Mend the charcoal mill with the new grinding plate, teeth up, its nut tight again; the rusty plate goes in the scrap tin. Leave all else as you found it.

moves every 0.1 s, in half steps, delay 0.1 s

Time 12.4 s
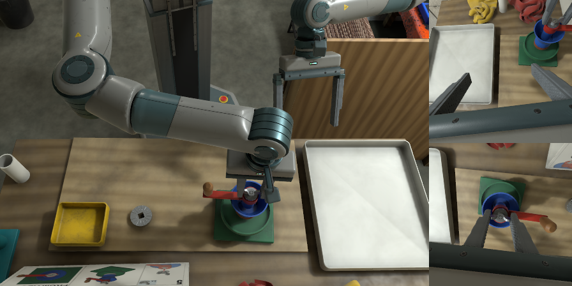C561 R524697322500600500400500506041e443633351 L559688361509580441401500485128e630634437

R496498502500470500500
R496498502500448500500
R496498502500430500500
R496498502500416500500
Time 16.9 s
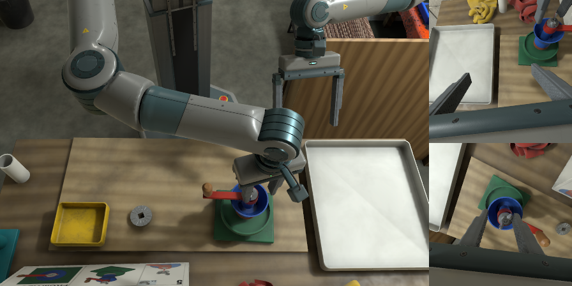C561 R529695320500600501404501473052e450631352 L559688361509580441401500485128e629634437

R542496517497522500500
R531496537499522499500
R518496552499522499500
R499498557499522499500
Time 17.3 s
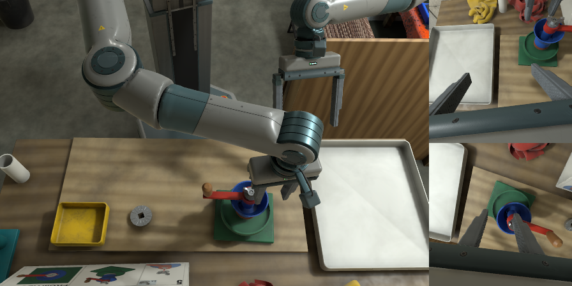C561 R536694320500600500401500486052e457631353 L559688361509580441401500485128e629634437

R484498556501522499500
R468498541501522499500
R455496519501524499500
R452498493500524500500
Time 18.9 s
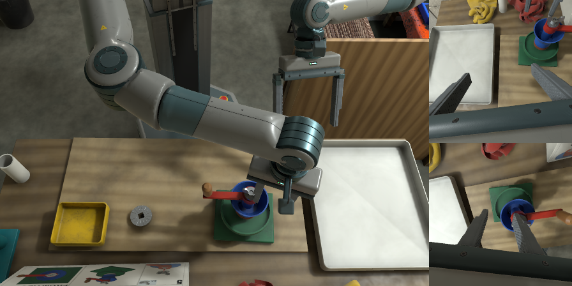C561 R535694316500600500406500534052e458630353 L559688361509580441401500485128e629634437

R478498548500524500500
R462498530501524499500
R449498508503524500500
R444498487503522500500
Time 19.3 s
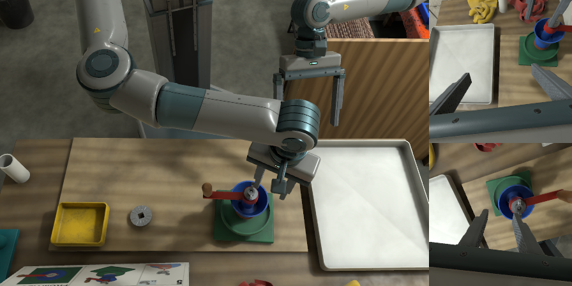C561 R534694324500600499411501545051e453632352 L559688361509580441401500485128e630634437

R445498465501522501500
R456498451500522500500
R468498440500522500500
R491498442500522500500
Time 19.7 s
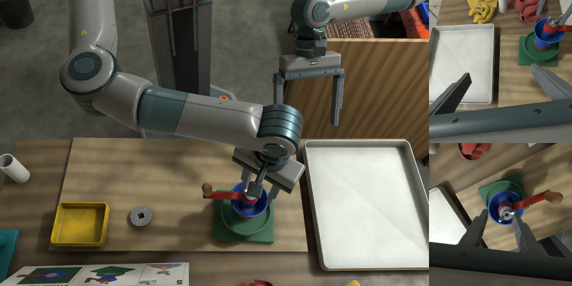C561 R526694320500600500417500556052e447632351 L559688362509580441401500485128e630634437

R512496454500522500500
R531496472499522501500
R542496490499522501500
R547496511500522500500
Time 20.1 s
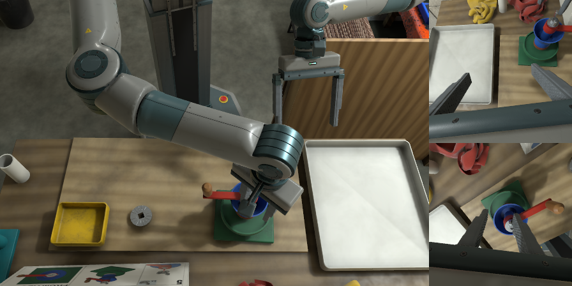C561 R527694311500600501426500567052e454631352 L559688361509580441401500485128e629634437

R544496529499524499500
R531496543499524499500
R516498553499522499500
R492498550500518500500
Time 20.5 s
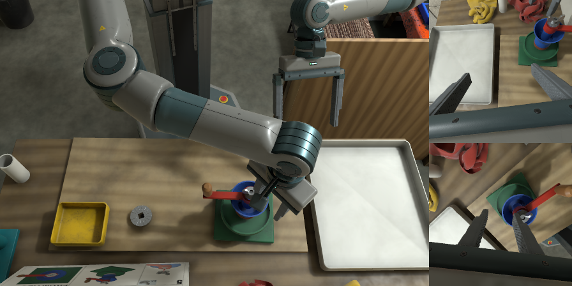C561 R533693314500600500434500575052e457631353 L559688361509580441401500485128e629634437

R465498538500512500500
R457498526
hold
R475500518
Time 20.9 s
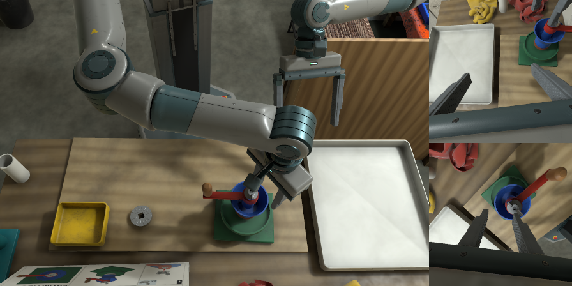C561 R531693320500600499440501580051e451632352 L559688361509580441401500485128e630634437

R480504531
R474508528
R468510508
R468510490
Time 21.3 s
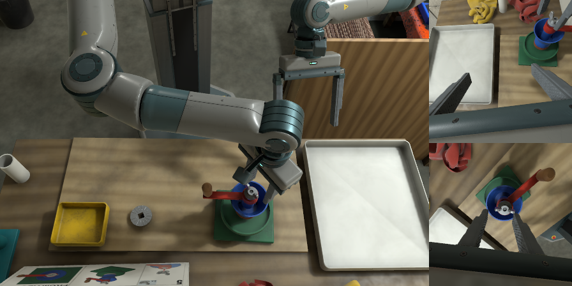C561 R527694324500600500440500580052e445633351 L559688361509580441401500485128e630634437

R475506485
hold
hold
hold
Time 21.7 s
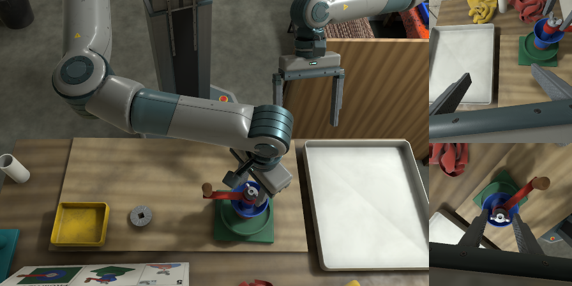C561 R524696322500600500440500580052e443634351 L559688361509580441401500485128e630634437

hold
R499498501500500500478
hold
hold
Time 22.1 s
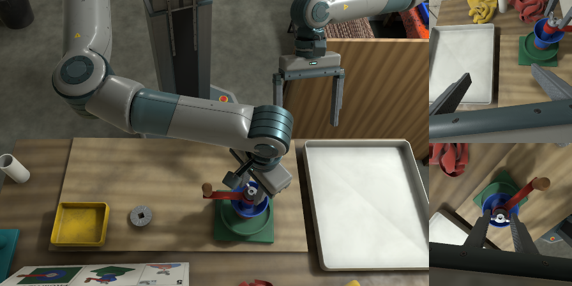C561 R524696322500600500440500580041e443634351 L559688361509580441401500485128e630634437

hold
R497498503500494500500 L499498501
R497498503500482500500
R497498503500460500500
R497498503500432500500
R497498503500408500500
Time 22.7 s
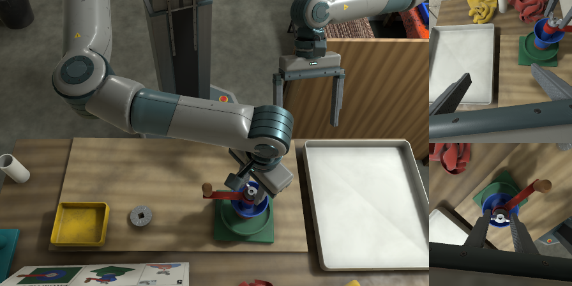C561 R524696322500600500434500575041e443634351 L559688361509580441401500485128e630634437

R497498503500392500500
R497498503500384500500
R497496503500382500500
R497496503500392500500
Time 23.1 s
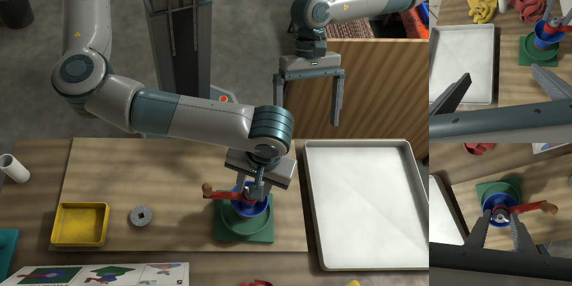C561 R524695322500600500403500522041e443632350 L559688361509580441401500485128e630634437

R496494504500408500500
R496492504500434500500
R497490503500460500500
R496492504500480500500
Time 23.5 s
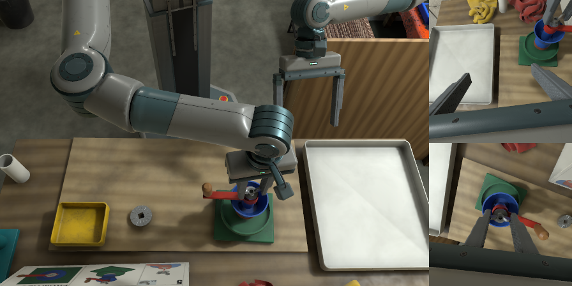C561 R524695322500600500403500477041e443632350 L559688361509580441401500485128e630634437

hold
hold
hold
R493486505501502501500 L497498503500500500488
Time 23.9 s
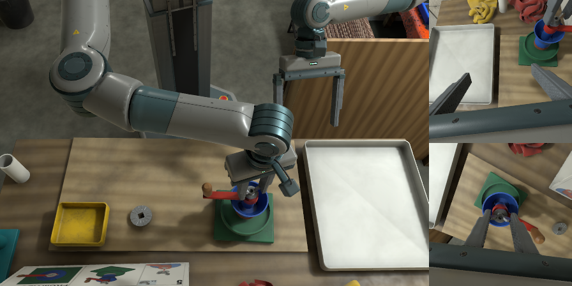C561 R524695322500600499405500468041e443631350 L559688361509580441401500485128e630634437

R488476508501504501500
R472462518501512501500
R450456530500520500500
R425466545500530500500
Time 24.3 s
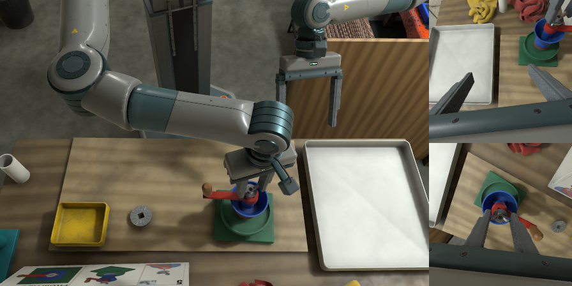C561 R522691323500600500404500471041e439629350 L559688361509580441401500485116e630634437

R403484558501536499500
R388508565503542500500 L497498500
R381526573503542500500
R380542574503544500500
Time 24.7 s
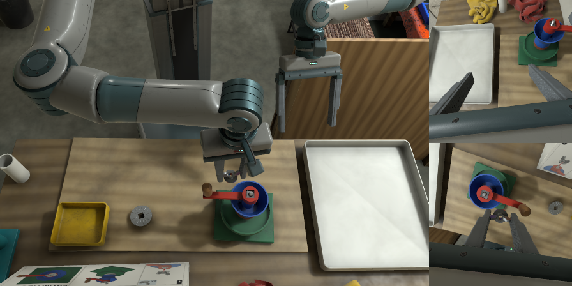C561 R507689332501600499400501490041e421631350 L559688361509580441401500485116e630634437

R383554574501544501500
R385562571501544501500 L499498501
R387566570501544501500 L494498497501498499500
R388568571503544500500 L480496487504492501500
